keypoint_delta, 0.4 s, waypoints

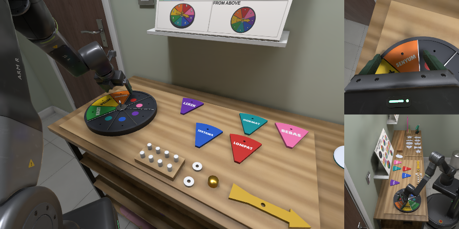R -265 384 701, 5 88 47, 99 3 -14, 104. Base. Camera 444, -3 61 79, 100 5 0

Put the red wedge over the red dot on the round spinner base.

R623469436516514496513512439
